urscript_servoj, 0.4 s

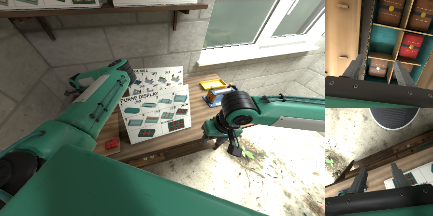R joints 94 38 -91 136 93 -89 79, 371 -112 1103, 0 0 -100, -32 95 0, 52. L joints 88 6 110 82 88 67 36, 496 666 944, -2 5 -100, 83 56 1, 68. Torso joints 740. Base. Head 17 49. Camera 131 23 1528, 63 19 -75, 29 -96 0
servoj([1.6368, 0.6650, -1.5930, 2.3752, 1.6145, -1.5494, 1.3868]) # right
rq_move(134) # right
servoj([1.5361, 0.0964, 1.9172, 1.4398, 1.5397, 1.1759, 0.6325]) # left
rq_move(97) # left
set_torso([0.740])
set_base([0.000, 0.000, 0.0000])
set_head([0.2990, 0.8483])

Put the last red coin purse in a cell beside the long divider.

servoj([1.5780, -0.0568, 1.9666, 1.7514, 1.6259, 1.1415, 0.4704]) # left
set_base([0.000, 0.000, -0.0003])
set_head([0.3014, 0.8477])
